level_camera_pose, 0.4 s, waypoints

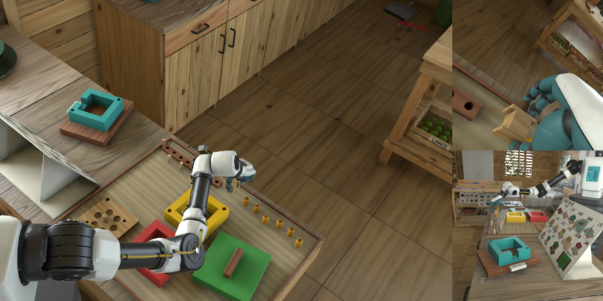R 151 1208 1006, 0 100 0, 62 0 79, 42, tips 15 12 124, 23 80 125, 6 58 126, -10 41 57, -22 41 51. Base. Camera 1288, 7 72 69, 100 -10 0
R538802501500600500562500579042t500500500i500500500m500500500r500500500l500500500 B500500500

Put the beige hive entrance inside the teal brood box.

R537799501500600500548500588028t501520497i499492500m499489495r499501499l500501500
